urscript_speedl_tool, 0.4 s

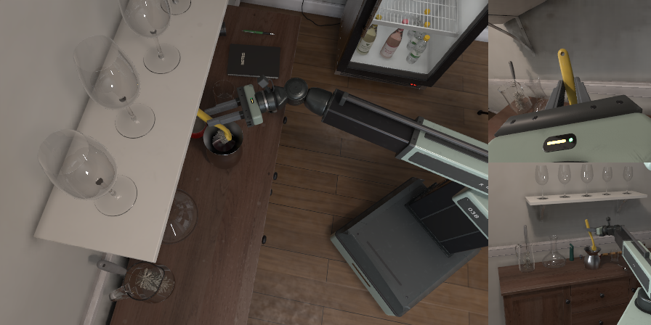R -85 924 493, -96 17 -24, -24 0 97, 24. Camera 1222, 1 93 36, 100 -1 0

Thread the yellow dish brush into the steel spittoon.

speedl(in_tool([-0.098, 0.001, 0.017, 0.00, 0.00, 0.00]), a=5)
rq_move(255)
